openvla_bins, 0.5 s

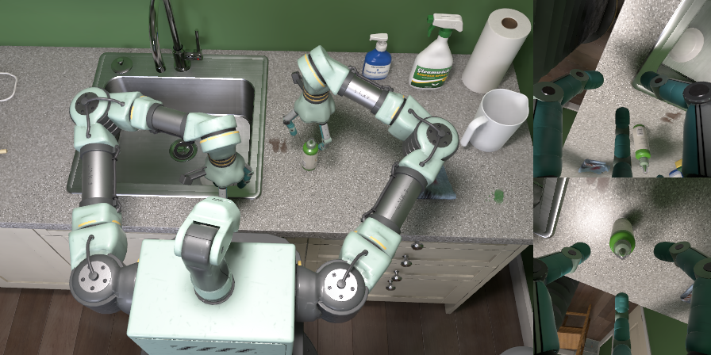R 115 -116 1306, 2 48 87, 100 3 -4, 75, tips 0 -46 147, 40 23 147, -40 23 147. L -92 28 1242, 2 48 88, -81 -50 29, 46, tips 0 31 147, 27 -15 146, -27 -15 146. Camera 2169, -2 -48 -88

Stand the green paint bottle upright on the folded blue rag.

131 152 172 128 128 128 136 128 128 128 128 128 128 128 128 128 128 128 128 128 128 128 83 128 128 128 128 128 128 128 128 128
